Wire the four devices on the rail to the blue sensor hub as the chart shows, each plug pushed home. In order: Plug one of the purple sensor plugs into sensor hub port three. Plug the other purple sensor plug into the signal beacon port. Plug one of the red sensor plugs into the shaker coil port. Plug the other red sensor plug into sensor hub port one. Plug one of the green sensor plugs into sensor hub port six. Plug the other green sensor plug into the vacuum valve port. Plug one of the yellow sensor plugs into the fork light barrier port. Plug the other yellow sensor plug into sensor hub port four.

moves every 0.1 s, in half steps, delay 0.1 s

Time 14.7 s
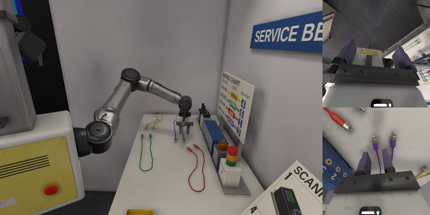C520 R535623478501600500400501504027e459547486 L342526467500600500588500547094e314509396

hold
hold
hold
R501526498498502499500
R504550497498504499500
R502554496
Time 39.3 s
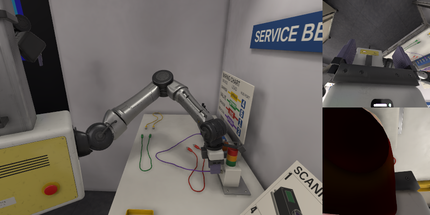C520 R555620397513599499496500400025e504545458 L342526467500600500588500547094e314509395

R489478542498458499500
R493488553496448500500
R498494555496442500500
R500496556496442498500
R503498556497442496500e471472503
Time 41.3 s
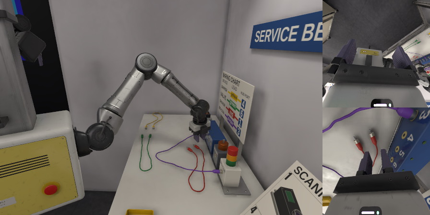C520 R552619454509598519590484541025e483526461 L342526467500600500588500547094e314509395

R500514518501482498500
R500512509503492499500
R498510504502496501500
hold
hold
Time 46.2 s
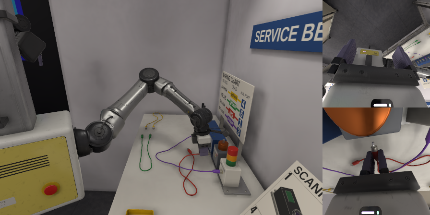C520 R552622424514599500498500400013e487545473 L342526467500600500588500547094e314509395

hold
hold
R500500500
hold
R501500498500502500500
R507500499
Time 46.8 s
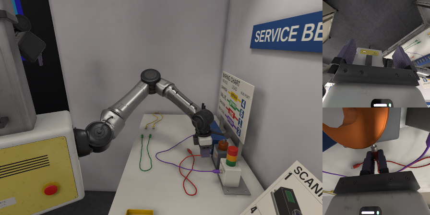C520 R553623424514599499496500400013e488546473 L342526467500600500588500547094e314509395

R514500498
R519500499
R519498499
R518496500
R521496499
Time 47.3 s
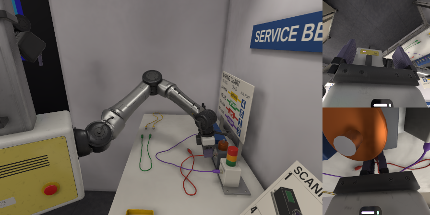C520 R556623424514599499495500400013e490547472 L342526467500600500588500547094e314509395

R523496499
R525496500
R522496500
hold
R511498501
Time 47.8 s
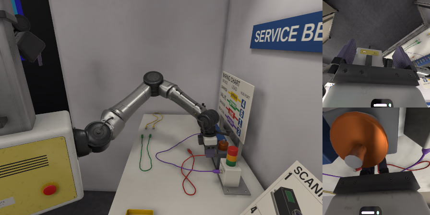C520 R558623424512599499495500400013e492548471 L341526467500600500588500547094e314509395

R504500502
R502500501
hold
hold
R502500501500500500512
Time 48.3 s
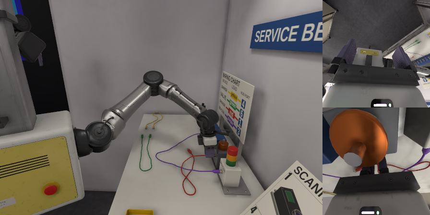C520 R558623424514599499495500400013e491548472 L342526467500600500588500547094e314509396

hold
hold
hold
hold
hold
R500496500
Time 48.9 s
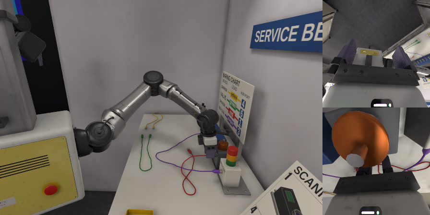C520 R558623424514599499495500400025e492548472 L342526467500600500588500547094e314509395

R496480498
R495464502500496500500
R489466512500476500500
R485478519499456502500
R481490524500444504500
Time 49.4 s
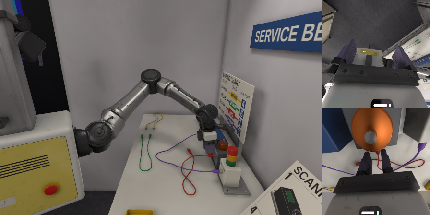C520 R557617426514599501507500400025e489546472 L342526467500600500588500547094e314509395

R482496527499440506500e484472492
R481500528497438505500e485472490
R481500528498438504500
R480500526498438504500
R480500526498438504500
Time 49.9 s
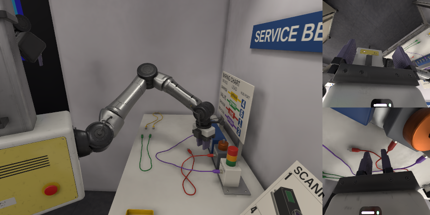C520 R551616432508600505558500419025e484539470 L342526467500600500588500547094e314509396

R479500527495438504500
R479500527496438503500
R479500527496438503500
R480500526496438503500
R480502526495438502500e481476493
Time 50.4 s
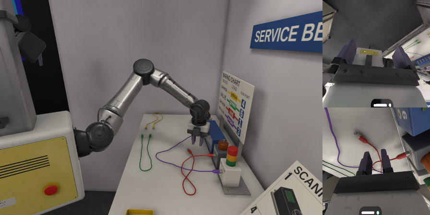C520 R546616440502600505593500464025e480534470 L342526467500600500588500547094e314509396

R478506525495438502500
R478512525496440500500
R482516522496444500500
R486518518497456501500
R491518513498470499500
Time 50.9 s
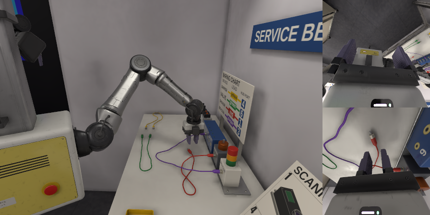C520 R541619446500600500598500518025e475529468 L342526467500600500588500547094e314509396

R496516507500484500500
R496512503500492500500
R500508500
R500502500
hold
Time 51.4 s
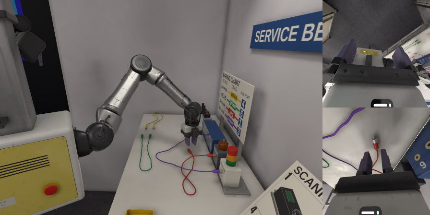C520 R540622447500600500596500529025e476529468 L342526467500600500588500547094e314509396

hold
R501528498
R501556498
R499560497
R500544500
R500528500
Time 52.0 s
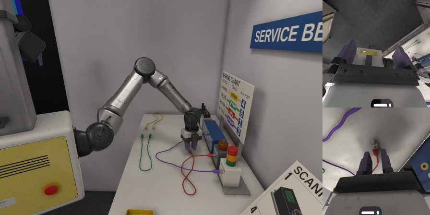C520 R540631447500600500596500529025e480532468 L342526467500600500588500547094e314509396

R500516500
R500506500
hold
hold
R500500500500500500475
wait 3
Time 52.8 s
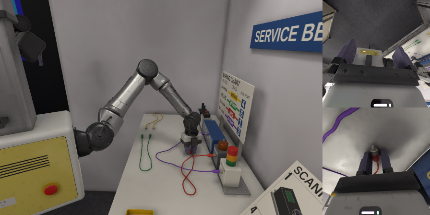C520 R540635447500600500596500529025e483534468 L342526467500600500588500547094e314509396

hold
hold
hold
hold
R500496500
R500480500
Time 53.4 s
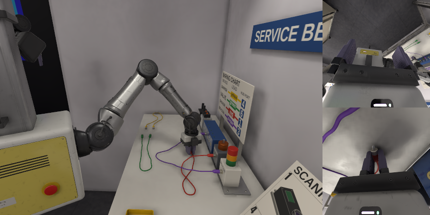C520 R540635447500600500596500529014e483534468 L342526467500600500588500547094e314509396

R501462503500502500500
R504436513500514500500e465480507
R508422524500528500500
R512430538500542500500
R514454546500552500500
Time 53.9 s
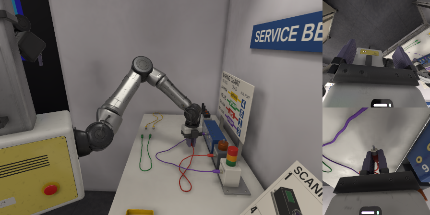C520 R540623449500600500598500519014e476530469 L342526467500600500588500547094e314508395

R514476550499558502500
R514492550500558500500
R514500550500558500500
R515500549500558500500
R514500550500560500500e497532519
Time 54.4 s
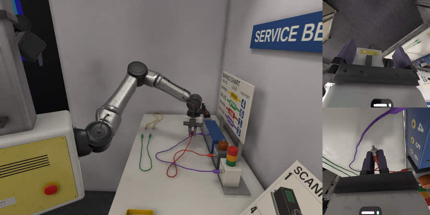C520 R544616462500600499595500468014e470539478 L342526467500600500588500547094e314508395

R514500550500560500500
R514500550500558500500
R515500549501558498500
R515502549501558498500
R514502550500558500500
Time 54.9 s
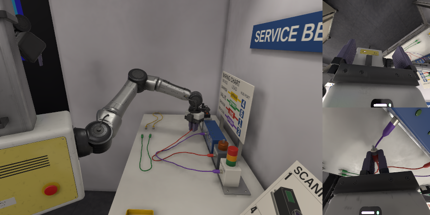C520 R548616476500600499565500424014e469548483 L342526467500600500588500547094e314509396

R514506550500558500500e509528509
R515510549500560500500
R518518548503558499500
R519526546501554498500
R521530533500540500500
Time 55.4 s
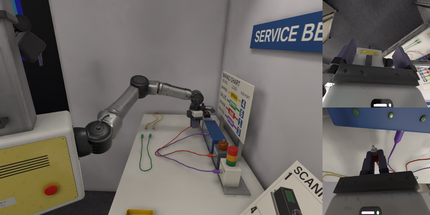C520 R552618489500600500516500401014e472557486 L342526467500600500588500547094e314509396

R521526520500524500500
R519518507503512499500
R512512504
R504506500
hold
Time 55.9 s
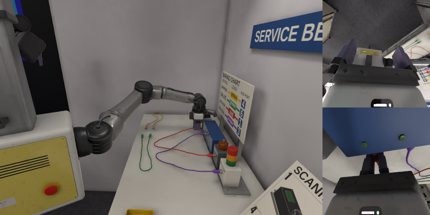C520 R557624494500600500495500400014e476564487 L342526467500600500588500547094e314509396

hold
hold
R507500499
R514500498
R519498499
R519498499
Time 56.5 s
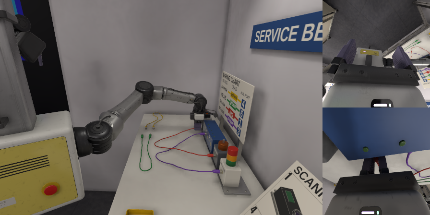C520 R558625494500600500495500400014e478564486 L342526467500600500588500547094e314509396

R516496499
R519496499498500499500
R523496499
R525496500
R523496499
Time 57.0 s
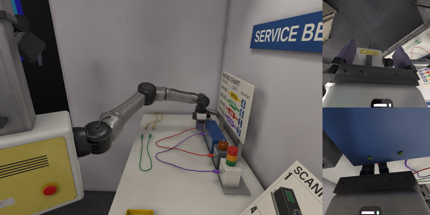C520 R561624494499600499495499400014e482565484 L341526467500600500588500547094e314509395

R514496498e506496497
R509498500e498492499
R502498501
R500498500
hold
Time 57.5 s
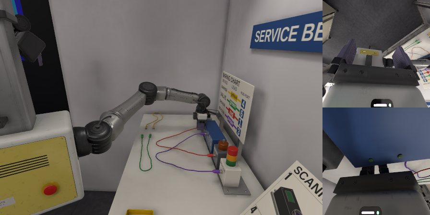C520 R562624494499600500495500400014e482564484 L342526467500600500588500547094e314509395

hold
R501498498500500500511
hold
hold
hold
R499498502
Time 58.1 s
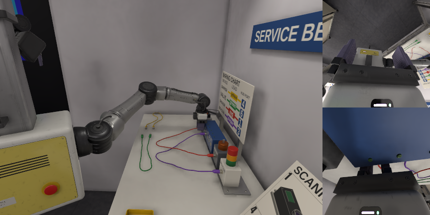C520 R562624494500600500495500400025e482564484 L342526467500600500588500547094e314509395

R499482502
R491464500500496500500
R459462497500478500500
R421470495500458500500
R395484495500446500500e400452522
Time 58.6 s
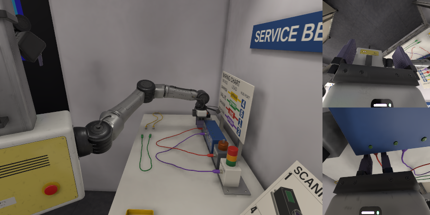C520 R559618493500600500502500400025e478561485 L342526467500600500588500547094e314509395

R387494493500440500500e395450515
R385498492499438502500e394454508
R383500491499438502500e394458501
R381500490499438502500e395460495
R381500490500436500500e394460487
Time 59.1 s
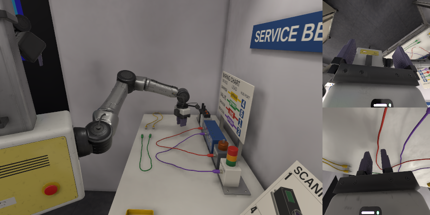C520 R530616491500600500552500415025e450549488 L342526467500600500588500547094e314509396

R383500491498436499500e396462479
R383502491497438501500e399464472
R383504491499438502500
R383506491499438502500
R385512492499438502500
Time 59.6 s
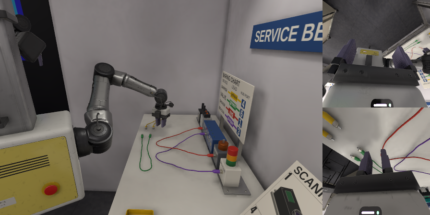C520 R499616489500600500590500457025e423539482 L342526467500600500588500547094e314509396

R391520493499442502500
R418524493500456500500e438490468
R448524496500472500500e465496480
R474518498499486502500e486500493
R489512499499494502500e496504500
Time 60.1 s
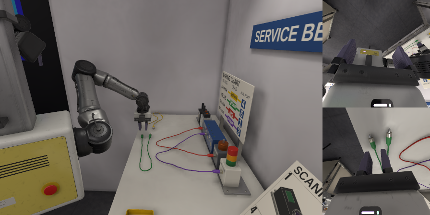C520 R474621487500600500600500500025e404535473 L342526467500600500588500547094e314509396

R497506501e499502502
Re499500502
hold
hold
R500528500500494500500
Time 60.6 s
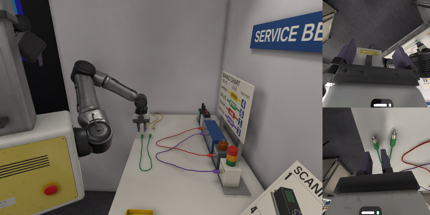C520 R473623487500600500600500503025e403536473 L342526467500600500588500547094e314509396

R501552503501490498500
R501554503
R500540500500498500500
R500526500
R502514501
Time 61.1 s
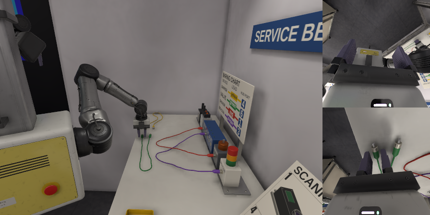C520 R473633487500600500600500507025e406541478 L342526467500600500588500547094e314509396

R500506500
hold
hold
hold
R500500500500500500475
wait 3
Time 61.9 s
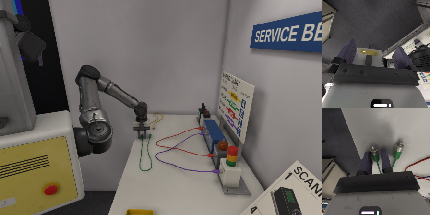C520 R473635487500600500600500507025e406542479 L342526467500600500588500547094e314509396

hold
hold
hold
hold
R500490500
R500472500
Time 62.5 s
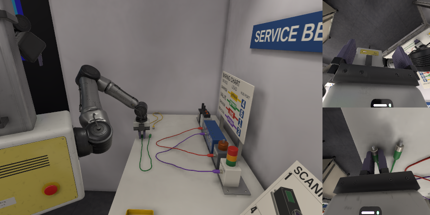C520 R473635487500600500600500507014e406542479 L342526467500600500588500547094e314509396

R511448497500506500500e497470480
R529426488500518500500e508460477
R553424476500532500500
R576440463500546500500
R591466455498556499500
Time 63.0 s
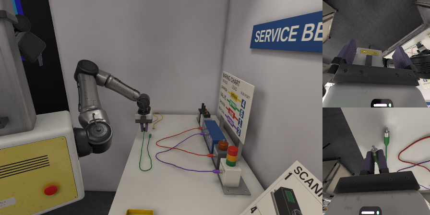C520 R479621485500600500600500495014e408534475 L342526467500600500588500547094e314509396

R597486453498560499500
R597496452500560500500
R597500453500560500500e595510525
R597500453498560499500
R597500453499560497500
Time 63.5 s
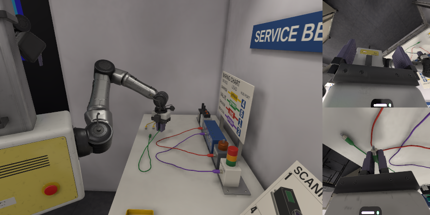C520 R504616472500600500583500444014e430536482 L342526467500600500588500547094e314509395

R596500451501560498500
R596502451500560500500
R597504453500560500500
R597508453501560498500e600530494
R596514455501558498500e600532487
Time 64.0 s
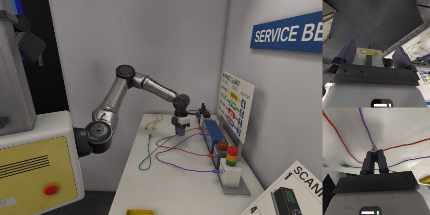C520 R530616460499600500541500409014e457543485 L342526467500600500588500547094e314509395

R595524457500556500500e600538482
R582530464498546499500
R559528477501528498500
R535522489501514498500
R517514498
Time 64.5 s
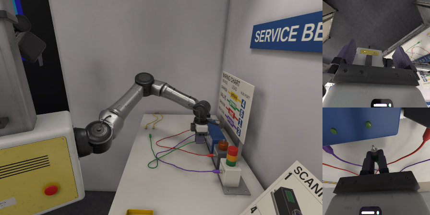C520 R552622450500600500498500400014e480552481 L342526467500600500588500547094e314509396

R509508500
hold
hold
hold
R506500501
R513500500
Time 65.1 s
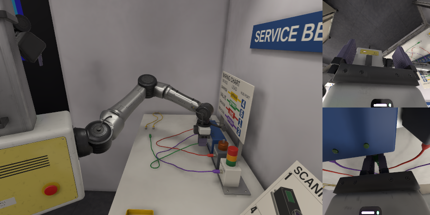C520 R555624449500600500495500400014e483554480 L342526467500600500588500547094e314509396

R517500498
R517498498
R516496499
R520494501
R522494500
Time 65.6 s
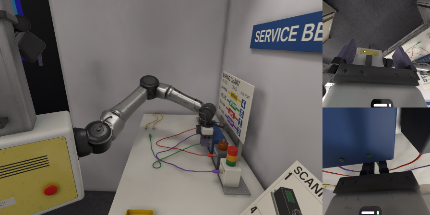C520 R558624449499600500495500400014e486555479 L342526467500600500588500547094e314509396

R525494500
R524494501
R515496501
R508496502
R502498501
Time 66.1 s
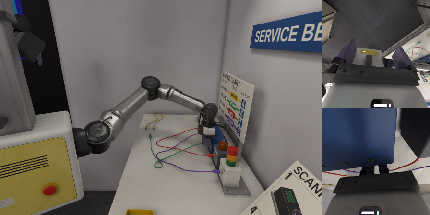C520 R560624449499600500495500400014e488556478 L341526467500600500588500547094e314509395

R499498502
hold
hold
R500498500500500500511
hold
hold
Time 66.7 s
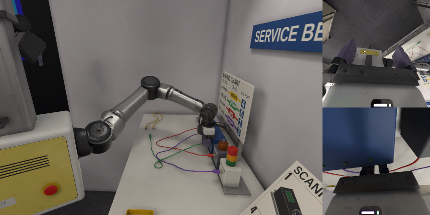C520 R560624449500600500495500400014e487556478 L342526467500600500588500547094e314509396

hold
hold
hold
R500496500
R499480502
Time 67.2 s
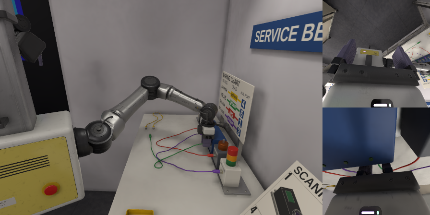C520 R560624449500600500495500400025e487556478 L342526467500600500588500547094e314509396

R497458501
R495426502
R490400502e477462497
R478384504
R459388506
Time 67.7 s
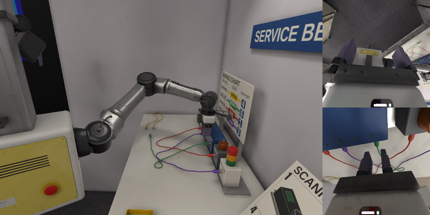C520 R558606449500600500495500400025e483551478 L342526467500600500588500547094e314509396

R421428513500500500500
R387474518
R377500519
R392504516e399494524
R439502509
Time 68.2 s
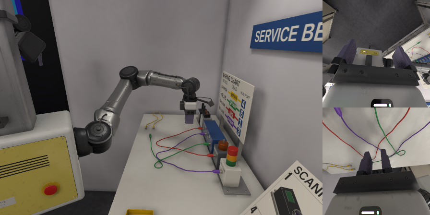C520 R534593453501600500495500400025e461544484 L342526467500600500588500547094e314509396

R478502502
hold
hold
B501500500
B509495500
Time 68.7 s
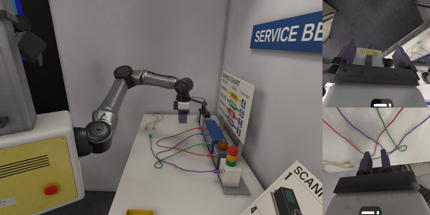C520 R529593454500600500495500400025e453543485 L342526467500600500588500547094e314509395

B521487500
B533480500
B540476499
B538477499
B528484500
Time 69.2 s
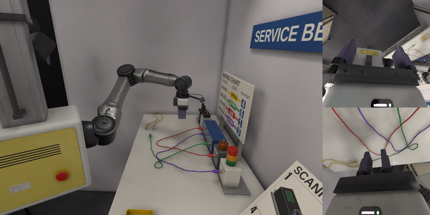C520 R530593471500600500495500400025e454543499 L343526484500600500588500547094e315509410

B513493500
hold
R500502491
hold
hold
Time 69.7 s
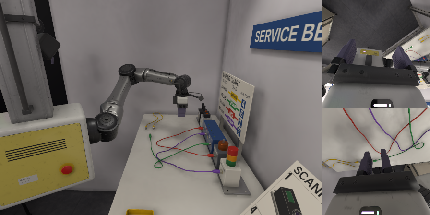C520 R530594475500600500495500400025e454543508 L343526489500600500588500547094e315509418

hold
hold
hold
R492500503500490500500
R481500506501480498500
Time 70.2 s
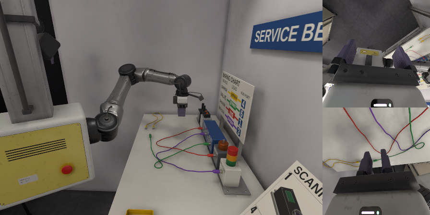C520 R530593476500600500496500400025e454543508 L343526489500600500588500547094e315509418

R469500508499466497500
R459502510500452496500
R451506513502442496500
R446510512502438496500
R443514513502438496500
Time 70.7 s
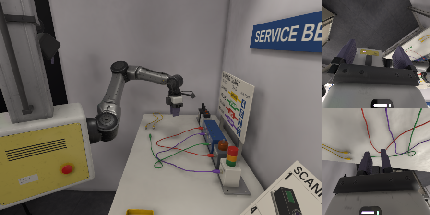C520 R520594479503600502536500407025e444539507 L343526489500600500588500547094e315509418

R445520514502438496500
R445524514502438496500
R445526514505438496500e448472475
R445528514504438497500e451472472
R445532514504438497500
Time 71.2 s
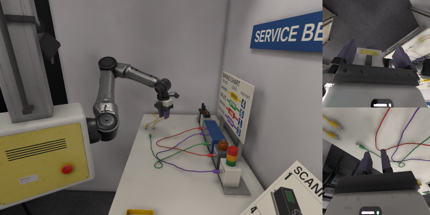C520 R505600482505600507581500441025e428533502 L343526489500600500588500547094e315509418

R445538514505438498500
R443544513505438498500
R443556513504438500500
R448564513504442500500
R461560509504458500500
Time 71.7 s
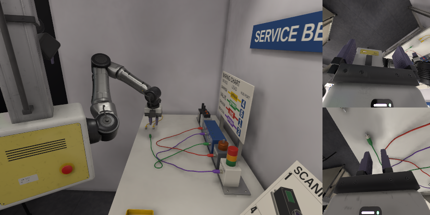C520 R490613486501599512600500495025e419529496 L343526489500600500588500547094e315509418

R478550504503474499500
R490534502500488500500
R497520501
hold
hold
